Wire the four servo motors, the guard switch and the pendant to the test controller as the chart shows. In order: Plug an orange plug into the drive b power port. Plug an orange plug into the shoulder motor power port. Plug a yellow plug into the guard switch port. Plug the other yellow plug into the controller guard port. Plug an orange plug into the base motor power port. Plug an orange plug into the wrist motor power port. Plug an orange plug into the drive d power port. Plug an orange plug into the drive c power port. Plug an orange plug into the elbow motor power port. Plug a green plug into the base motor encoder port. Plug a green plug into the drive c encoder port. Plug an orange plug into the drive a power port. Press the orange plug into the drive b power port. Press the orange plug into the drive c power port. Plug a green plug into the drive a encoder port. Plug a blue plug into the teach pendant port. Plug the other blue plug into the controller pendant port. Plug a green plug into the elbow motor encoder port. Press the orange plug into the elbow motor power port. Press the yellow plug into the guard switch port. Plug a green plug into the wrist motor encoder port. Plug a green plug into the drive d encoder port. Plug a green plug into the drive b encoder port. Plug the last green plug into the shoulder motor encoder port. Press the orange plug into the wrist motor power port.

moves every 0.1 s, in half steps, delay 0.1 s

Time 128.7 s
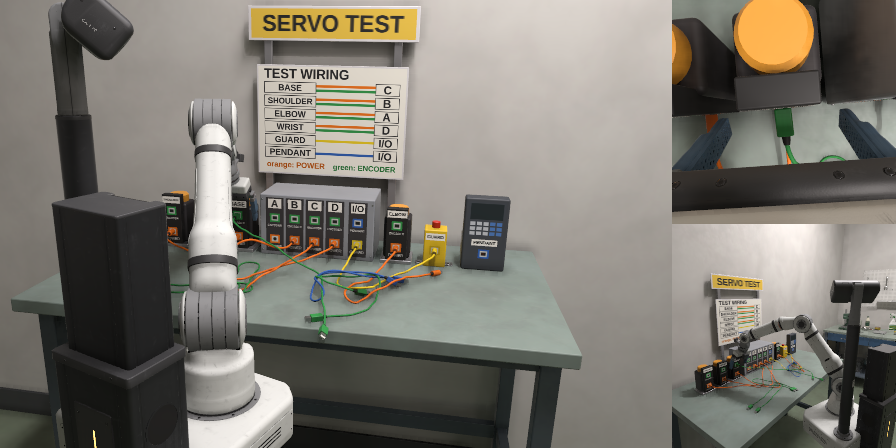C515 R431602663507591540599500484110e440524548

R525454458497500501500
R547452441493500501500
R572456428488500502500
R586462420486500503500
R592470416481500503500
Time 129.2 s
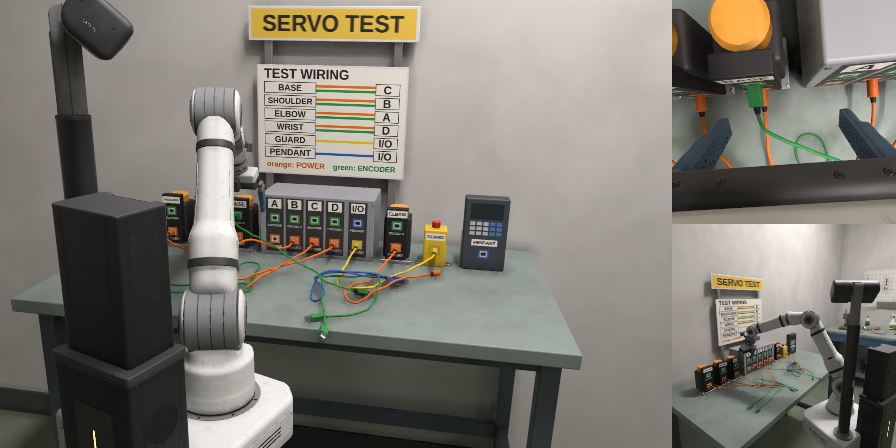C515 R443592649506593536599500484110e446516535

R595474415479500504500
R596480416477500504500
R598482417475500503500
R598484417473500502500
R601486416473500504500
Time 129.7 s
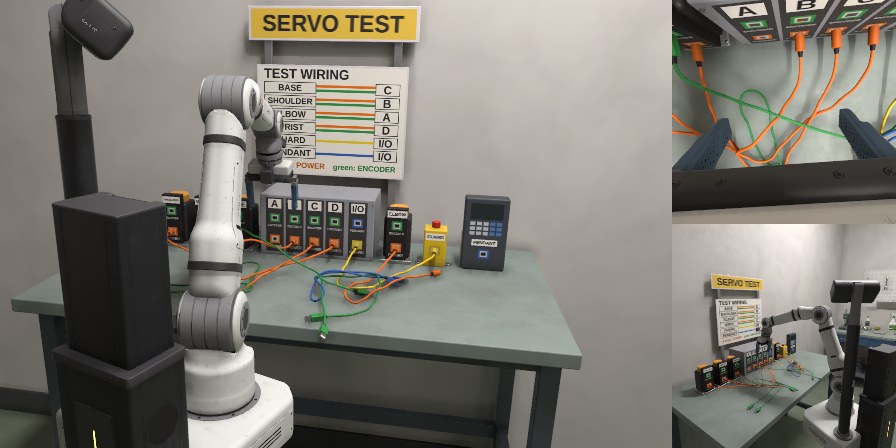C515 R467586628502598518599501484110e453511525

R601488416474500505500
R600490417474500505500
R600492417475500503500
R602492418475500503500
R602496418477500504500
